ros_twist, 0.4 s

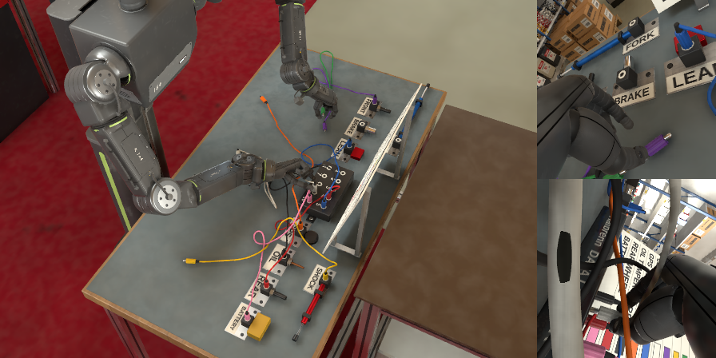R 503 61 65, 94 -14 -30, 20 97 16, 1, tips 12 29 105, 13 49 106, 5 37 57, -8 35 51, -18 34 46. L 423 338 52, 0 0 -100, -89 -47 0, 13, tips 13 -22 105, 13 -57 105, 5 -37 62, -9 -34 55, -17 -33 50. Base. Camera 900 -897 1381, -31 55 -78, 89 46 -3

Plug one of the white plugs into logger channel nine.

right_twist: {linear: {x: 0.000, y: 0.000, z: -0.005}, angular: {x: 0.01, y: 0.02, z: 0.00}}
right_gripper: {position: 0.000}
right_thumb: {thumb_x: 0.000, thumb_y: 0.000, thumb_z: 0.000}
right_index: {index_x: 0.000, index_y: 0.000, index_z: 0.000}
right_middle: {middle_x: 0.000, middle_y: 0.000, middle_z: 0.000}
right_ring: {ring_x: 0.000, ring_y: 0.000, ring_z: 0.000}
right_little: {little_x: 0.000, little_y: 0.000, little_z: 0.000}
left_twist: {linear: {x: 0.000, y: 0.000, z: 0.000}, angular: {x: 0.00, y: 0.00, z: 0.00}}
left_gripper: {position: 0.013}
left_thumb: {thumb_x: 0.000, thumb_y: 0.000, thumb_z: 0.000}
left_index: {index_x: 0.000, index_y: 0.000, index_z: 0.000}
left_middle: {middle_x: 0.000, middle_y: 0.000, middle_z: 0.000}
left_ring: {ring_x: 0.000, ring_y: 0.000, ring_z: 0.000}
left_little: {little_x: 0.000, little_y: 0.000, little_z: 0.000}
cmd_vel: {linear: {x: 0.000, y: 0.000}, angular: {z: 0.000}}
